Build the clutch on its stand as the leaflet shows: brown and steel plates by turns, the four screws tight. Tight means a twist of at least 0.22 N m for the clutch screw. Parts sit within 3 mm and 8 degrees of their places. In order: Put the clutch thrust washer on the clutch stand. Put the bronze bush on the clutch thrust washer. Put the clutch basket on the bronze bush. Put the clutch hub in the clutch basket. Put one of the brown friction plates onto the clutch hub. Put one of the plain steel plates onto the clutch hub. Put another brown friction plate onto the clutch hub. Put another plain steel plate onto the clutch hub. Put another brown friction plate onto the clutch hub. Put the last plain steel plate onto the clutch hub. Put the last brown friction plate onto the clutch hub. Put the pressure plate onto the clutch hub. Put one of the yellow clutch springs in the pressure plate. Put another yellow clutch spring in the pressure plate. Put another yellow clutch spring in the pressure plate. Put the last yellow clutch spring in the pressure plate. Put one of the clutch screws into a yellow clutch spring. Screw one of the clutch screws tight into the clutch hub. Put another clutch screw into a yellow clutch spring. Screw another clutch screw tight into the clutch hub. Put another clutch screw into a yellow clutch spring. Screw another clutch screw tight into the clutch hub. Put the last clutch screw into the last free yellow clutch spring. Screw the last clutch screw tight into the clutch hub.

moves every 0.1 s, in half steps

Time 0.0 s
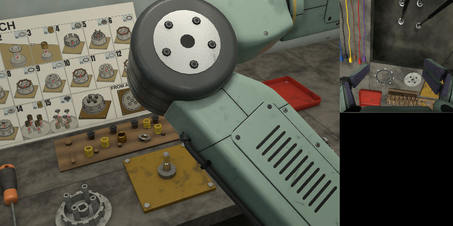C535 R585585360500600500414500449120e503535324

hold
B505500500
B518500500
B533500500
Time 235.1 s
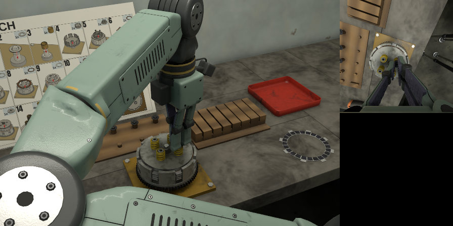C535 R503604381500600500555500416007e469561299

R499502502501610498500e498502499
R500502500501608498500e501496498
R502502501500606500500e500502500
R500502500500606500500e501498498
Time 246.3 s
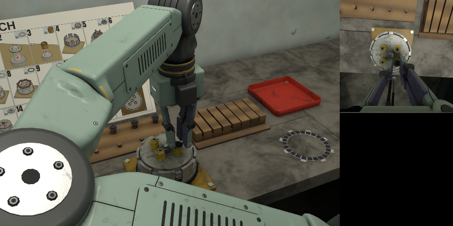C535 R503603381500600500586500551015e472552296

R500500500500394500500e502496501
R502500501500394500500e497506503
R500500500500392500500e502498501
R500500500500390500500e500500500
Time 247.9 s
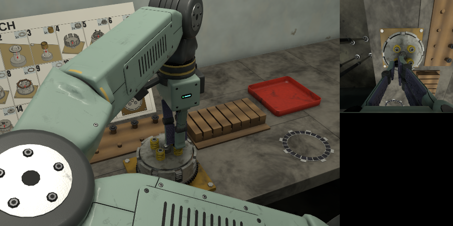C535 R503604380500600500464500593007e472552296

R499502502500526500500
R500502500500552500500
R500502500500580500500e485540512
R500502500500600500500
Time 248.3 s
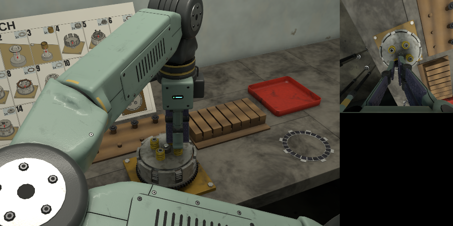C535 R503604380500600500507500600007e470557297

R499502502500606500500e491526508
R499502502500608500500e497510503
R499502502500606500500e500500500
R499502502500606500500e500502500
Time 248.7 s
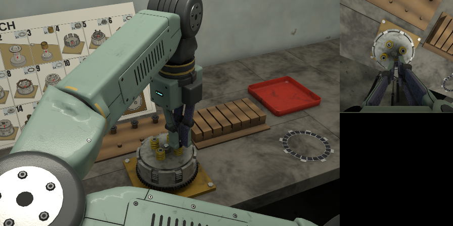C535 R503604381500600500577500564007e469560299

R499502502500608500500e497510501
R499502502501608498500e498504499
R499502502501608498500e498504499
R502502501502606501500e501498498
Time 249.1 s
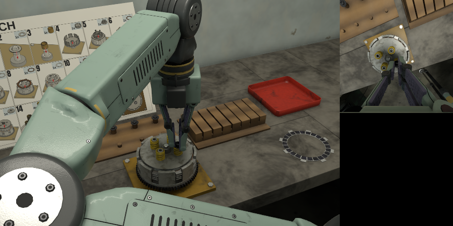C535 R503604381500600500600500490007e469561299

R502502501502608501500e500502500
R501502503500608500500e501496498
R499502502501608498500e499502502
R500502500501606498500e501498498
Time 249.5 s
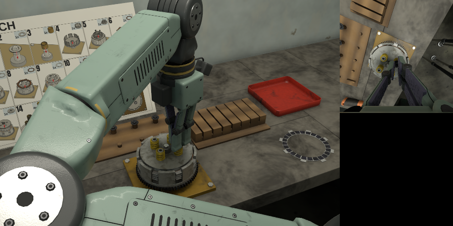C535 R503604381500600500562500421007e469561299

R500502500500606500500
R502502501500606500500e500502500
R502502501500608500500e500504500
R500502500500608500500e501494496
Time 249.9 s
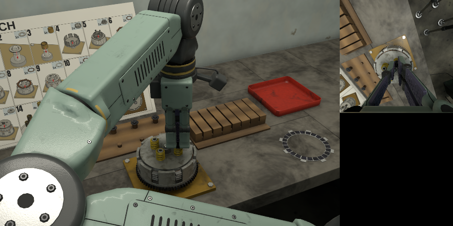C535 R503604381500600500487500401007e469561299

R500502500500608500500e498502499
R500502500500608500500e499494496
R500502500500608500500e498504499
R498502499500608500500e501496496
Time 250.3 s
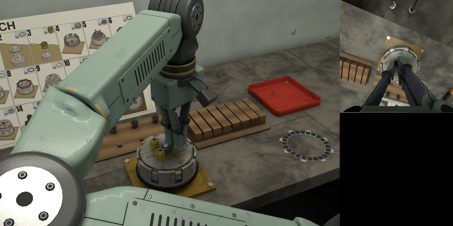C535 R503604380500600500419500441007e469561299

R498502499500606500500e499506497
R498502499500602500500
R498500499500588500500
R498500499500564500500
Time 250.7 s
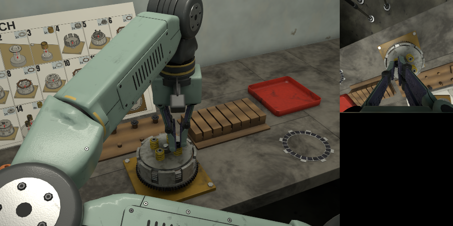C535 R503604380500600500400500506007e468565300

R500500500502536501500
hold
R500500500500502500500
hold
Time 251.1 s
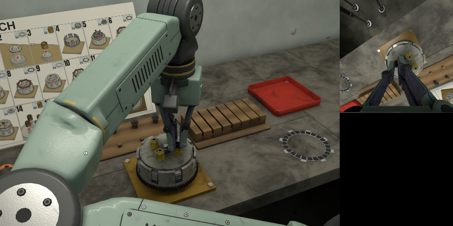C535 R503604380500600500401500516007e467567301

hold
R500500500500500500509
R500498500
R500496500
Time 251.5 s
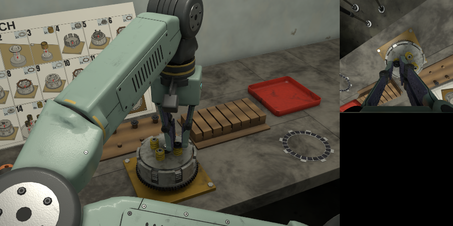C535 R503604380500600500401500516017e467567301

R500496500500496500500
R500498500500474500500
R500500500500450500500
R500500500500424500500e509464486
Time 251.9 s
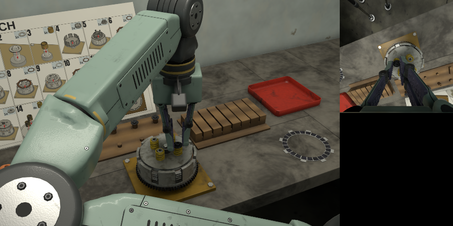C535 R503603380500600500400500490016e468565300

R500500500500404500500
R500500500500394500500
R499500502500392500500
R499500502500394500500
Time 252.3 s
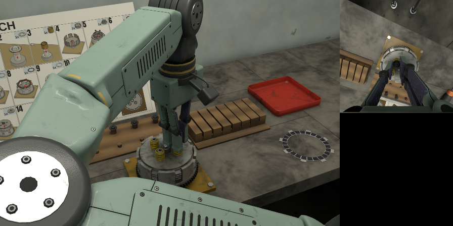C535 R503603381500600500436500423016e471555297

R500500500500392500500e507478492
R498500499500394500500e502494494
R499500502500394500500e499504497
R499500502500390500500e501498498
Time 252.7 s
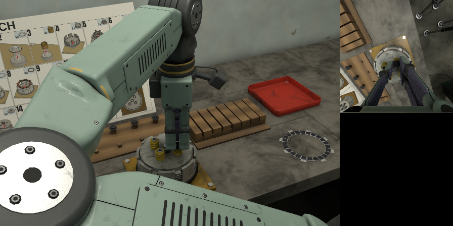C535 R503604381500600500511500401016e472552297

R500498500500390500500e499500497
R498498499500392500500e501494496
R500500500500392500500e501500496
R500500500500394500500e498506499
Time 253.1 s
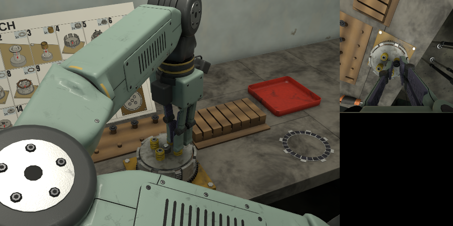C535 R503603381500600500579500439016e472551296

R501500498500394500500e499502497
R501500498500394500500e499498497
R501500498500392500500e501496498
R500500500500392500500e497506501
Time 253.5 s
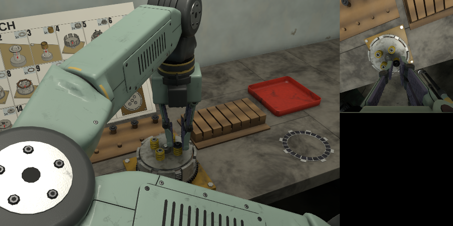C535 R503603381500600500599500514016e472552296

R500500500500392500500e503496499
R500500500500394500500e500500500
R500500500500394500500e500500500
R500502500500394500500e497506501
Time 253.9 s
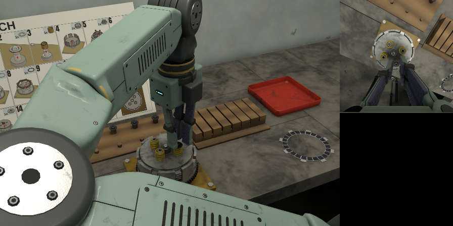C535 R503603381500600500560500580016e472552296

R500500500498390499500e502496501
R503500499500390500500e500498500
R501500498500396500500e497506501
R500500500500412500500e497510503
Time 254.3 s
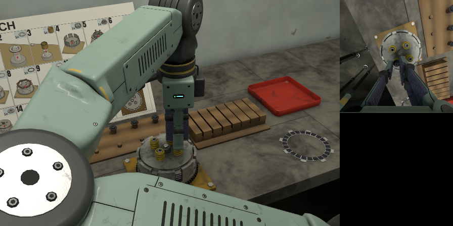C535 R503603380500600500487500599016e472552296

R499500502500436500500
R502502501500464500500
R501504498500488500491
R500506500
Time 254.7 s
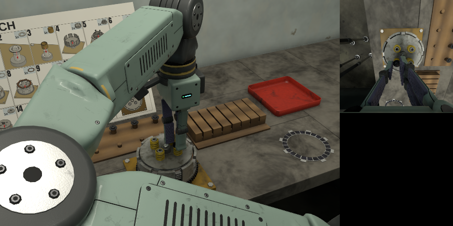C535 R503604380500600500464500593014e472551296

R500506500
hold
hold
hold
R499502502500500500497
